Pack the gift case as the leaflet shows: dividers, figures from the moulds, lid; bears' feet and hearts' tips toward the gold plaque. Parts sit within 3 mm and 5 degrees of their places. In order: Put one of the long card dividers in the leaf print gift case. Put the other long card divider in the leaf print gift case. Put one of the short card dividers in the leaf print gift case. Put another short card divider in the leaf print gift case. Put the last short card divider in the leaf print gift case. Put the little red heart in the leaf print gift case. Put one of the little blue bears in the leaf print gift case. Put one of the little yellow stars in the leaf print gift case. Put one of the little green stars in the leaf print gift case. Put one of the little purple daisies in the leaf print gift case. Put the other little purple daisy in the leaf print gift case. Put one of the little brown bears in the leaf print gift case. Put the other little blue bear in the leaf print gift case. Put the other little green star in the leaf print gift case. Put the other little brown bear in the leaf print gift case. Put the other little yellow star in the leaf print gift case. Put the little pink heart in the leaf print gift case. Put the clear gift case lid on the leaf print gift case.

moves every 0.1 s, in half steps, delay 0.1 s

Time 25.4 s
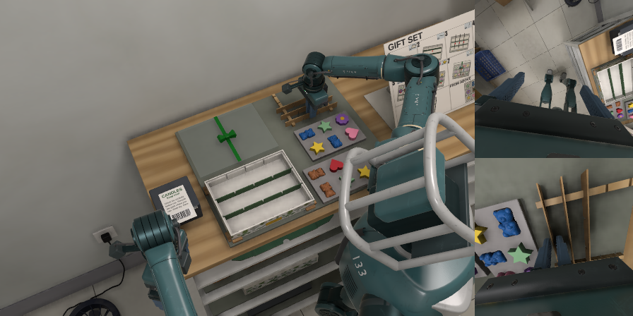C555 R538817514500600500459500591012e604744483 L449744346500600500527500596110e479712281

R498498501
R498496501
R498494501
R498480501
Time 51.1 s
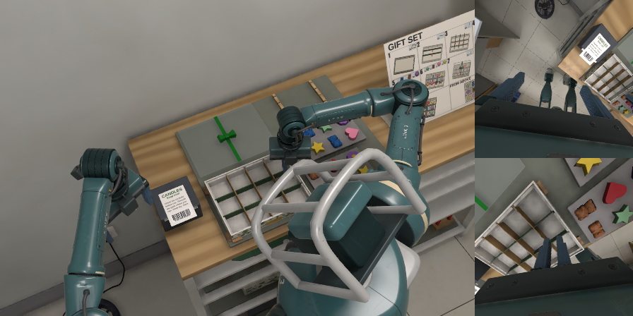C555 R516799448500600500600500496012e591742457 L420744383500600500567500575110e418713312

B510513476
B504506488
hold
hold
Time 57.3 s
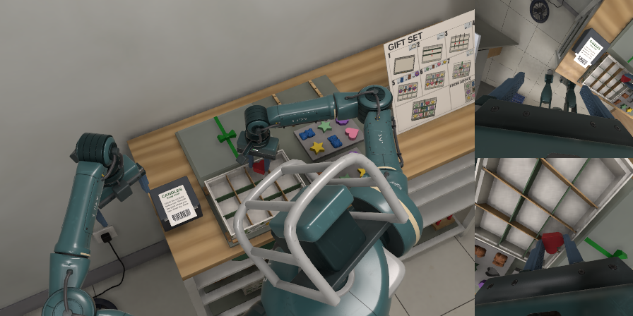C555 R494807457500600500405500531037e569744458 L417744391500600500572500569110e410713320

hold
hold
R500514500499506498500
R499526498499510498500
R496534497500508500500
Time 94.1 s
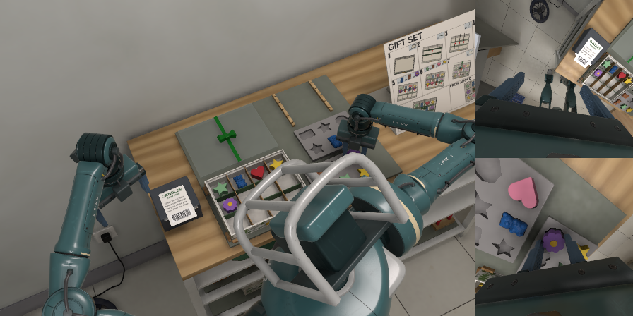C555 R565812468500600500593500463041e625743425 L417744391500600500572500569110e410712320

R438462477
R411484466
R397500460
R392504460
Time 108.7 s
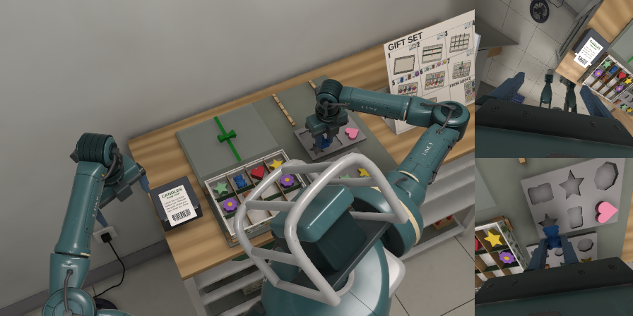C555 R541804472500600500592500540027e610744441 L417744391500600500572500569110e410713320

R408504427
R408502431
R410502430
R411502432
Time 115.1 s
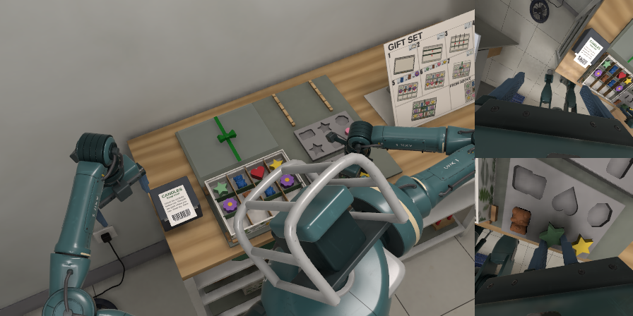C555 R561813445500600500551500586026e629742419 L417744391500600500572500569110e410713320

R470446491499514498500
R444464480499530498500
R418486469500546500500
R400498466500554500500
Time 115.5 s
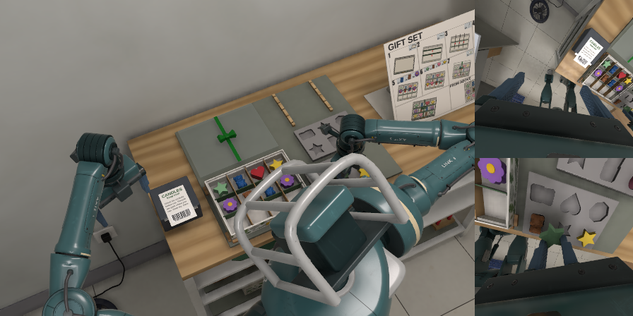C555 R552804443500600500564500577026e626743424 L417744391500600500572500569110e410713320

R391500466500556500500
R394504468498552501500
R404510470499542503500e398502573
R430514476501526502500e421500547
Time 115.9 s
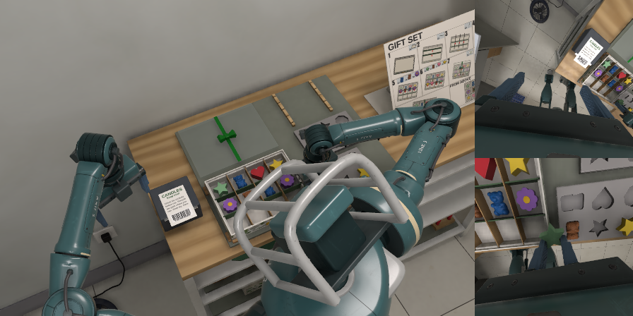C555 R530804436501600500588500548026e607744444 L417744391500600500572500569110e410713320

R453516484e444502530
R480512493498504501500e474502512
hold
hold
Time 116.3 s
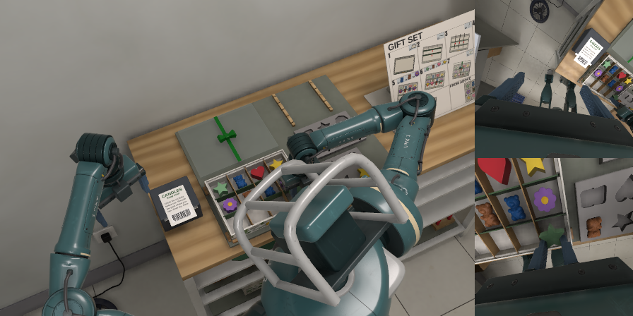C555 R522807433500600500592500540026e594744451 L417744391500600500572500569110e410713320

R500500500
hold
R500500500
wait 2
R499514498
R498528496
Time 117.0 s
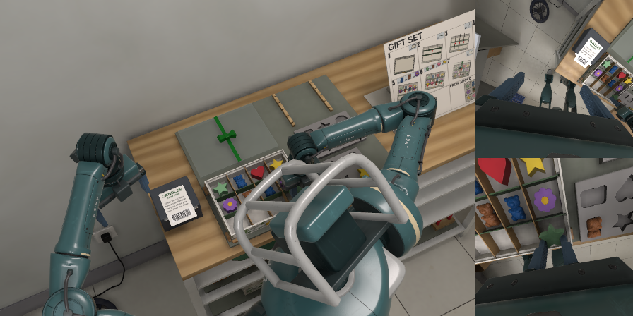C555 R522807433500600500592500540026e594744451 L417744391500600500572500569110e410713320

R499536498
R500534500
R500526500
R500516500
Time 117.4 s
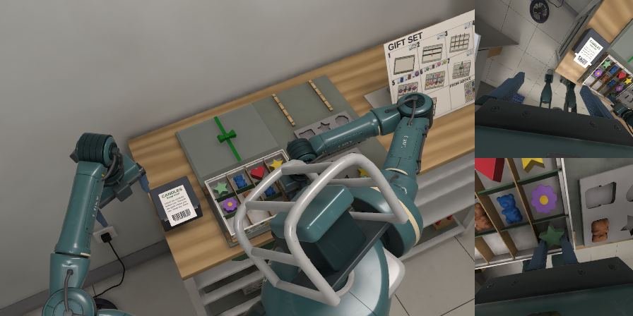C555 R522814433500600500592500540026e593746451 L417744391500600500572500569110e410713320

R500508500
hold
hold
hold
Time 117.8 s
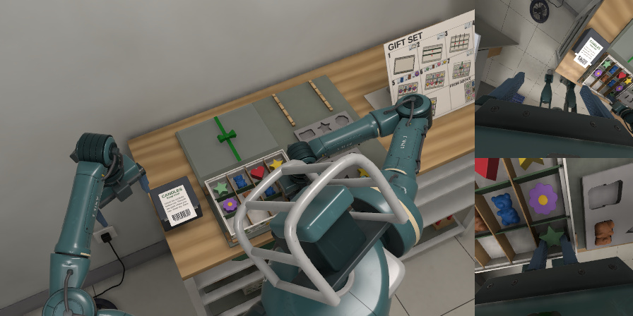C555 R521816432500600500592500540026e593747451 L417744391500600500572500569110e410713320

R500498500500500500514
R500500500500500500507
R500500500
hold
R500494500
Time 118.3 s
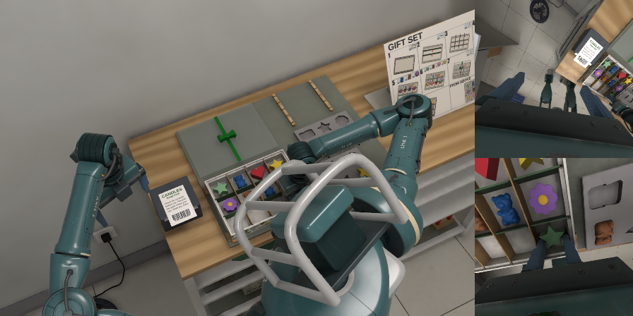C555 R521816432500600500592500540033e593747451 L417744391500600500572500569110e410713320

R500484500
R500470500
R499456498
R504454500
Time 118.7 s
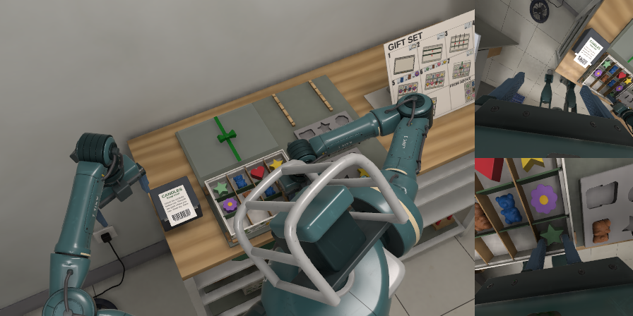C555 R521813432500600500592500540033e593746451 L417744391500600500572500569110e410713320

R517464507
R537482519
R559500529
R574514535500500500510
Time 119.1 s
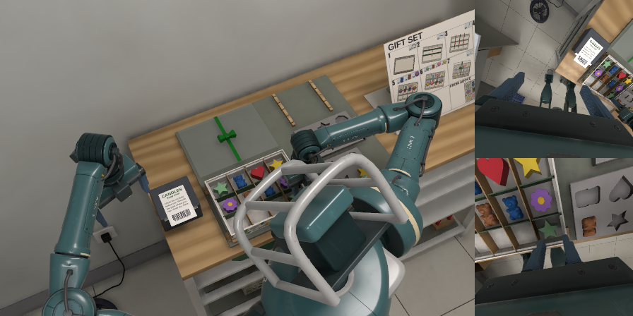C555 R525805434500600500592500540033e599744449 L417744391500600500572500569110e410713320

R576520536
R561520529
R540516519
R520510512
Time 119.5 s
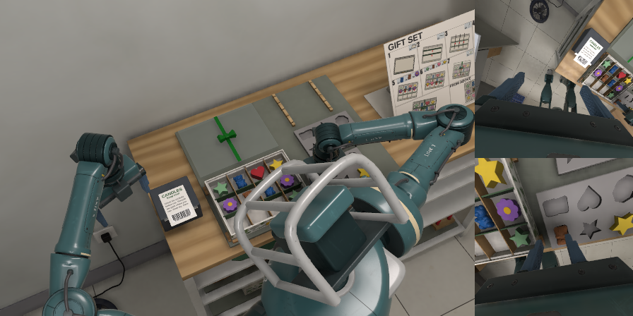C555 R540809441499600500592501540043e614744438 L417744391500600500572500569110e410713320

R509504504
hold
R500500500
hold
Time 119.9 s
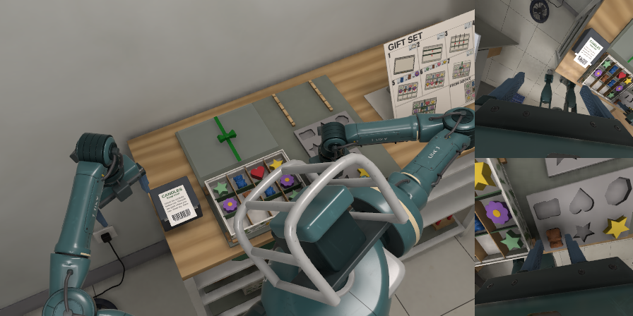C555 R542810442500600500592500540043e617744435 L417744391500600500572500569110e410713320

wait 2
R500508500
R500518500
R500526500
R498530501
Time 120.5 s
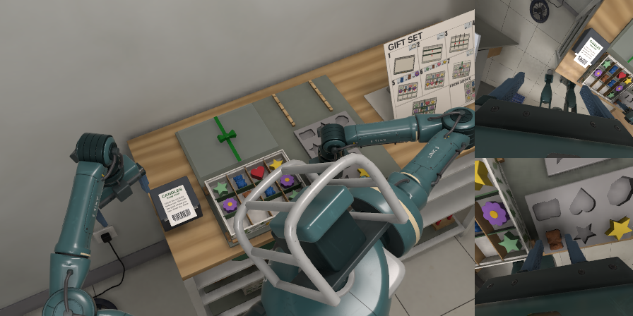C555 R542812442500600500592500540043e616744436 L417744391500600500572500569110e410713320

R498522501
R500512500500500500478
R500502500
R500498500
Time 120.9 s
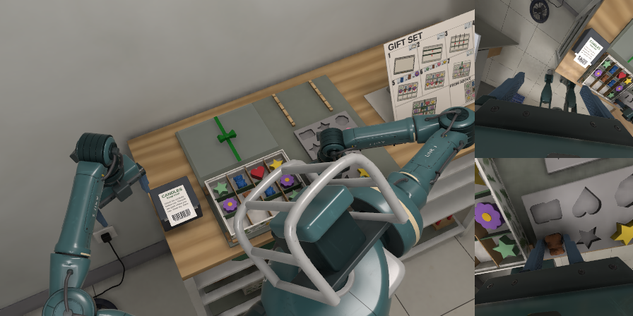C555 R542816443500600500592500540033e615744437 L417744391500600500572500569110e410713320

R499496498
R500494500
R501482502
R502468504500498500500
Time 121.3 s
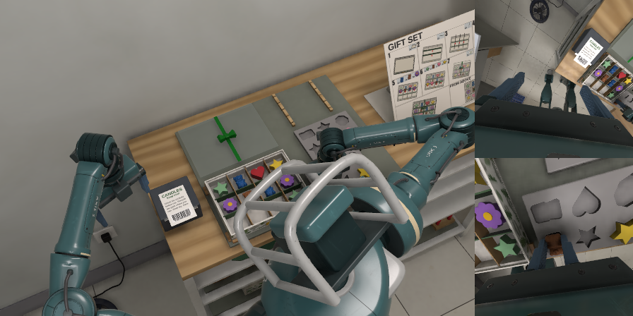C555 R542815442500600500592500540028e615744437 L417744391500600500572500569110e410713320

R500452500500490500490
R496444500500478500500
R488460495500456500500
R479486491500436500500
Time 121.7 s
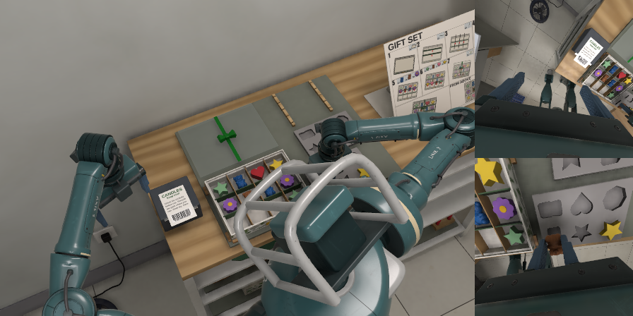C555 R542805443499600500587500550027e617743435 L417744391500600500572500569110e410713320

R475500486500424500500
R472502486500422500500
R472502486500422500500
R474502485500422500500
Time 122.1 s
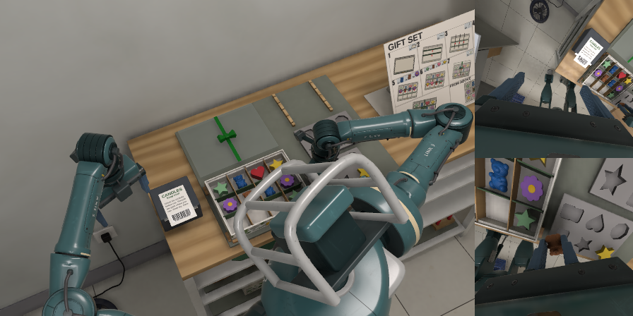C555 R537805440500600500549500587027e612744439 L417744391500600500572500569110e410713320

R475502488500422500500e475496520
R476500490500422500500e475494520
R476500490500422500500e475498520
R475500488501422502500e474500519
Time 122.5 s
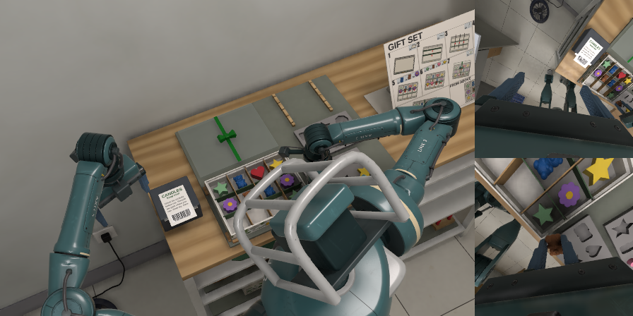C555 R531805438500600500494500600027e606743444 L417744391500600500572500569110e410712320

R475498488500422500500
R474500489500422500500
R473500487500422500500
R473500487500422500500
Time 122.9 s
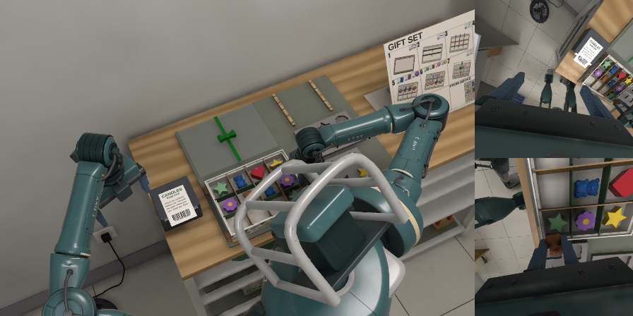C555 R526805435500600500441500581027e600744448 L417744391500600500572500569110e410713320

R474500489500422500500
R475500491498422501500
R475500491498422501500e469494514
R474500489500422500500
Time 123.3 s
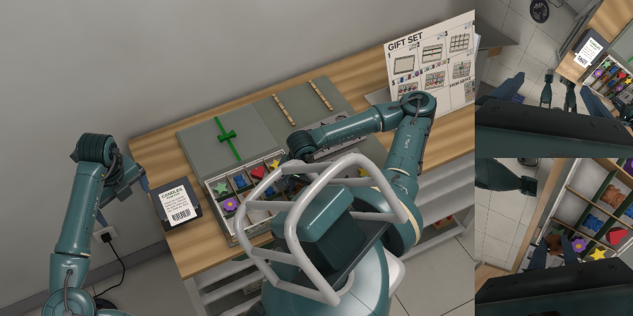C555 R521805433500600500407500537027e594744451 L417744391500600500572500569110e410713320

R473502487500422500500
R475502486500422500500
R468504483500430500500
R461506482501442502500
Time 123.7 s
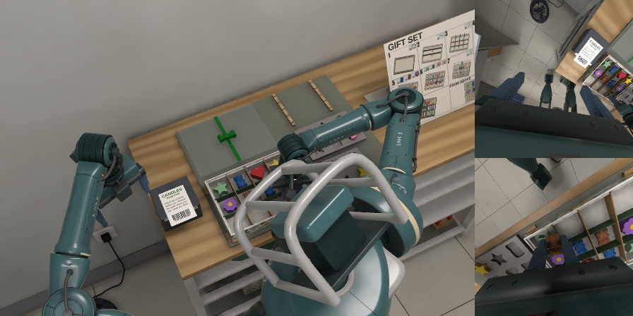C555 R515805430500600500402500482027e587744454 L417744391500600500572500569110e410713320

R459510483500464500500
R466510484500484500500
R481506490
hold
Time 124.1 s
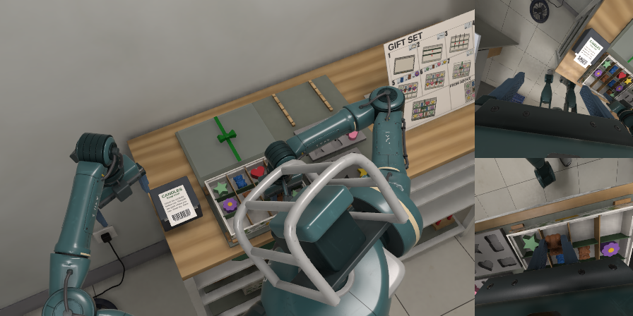C555 R507807427500600500408500460027e577745457 L417744391500600500572500569110e410713320

hold
hold
R500500500500498500500
hold
hold
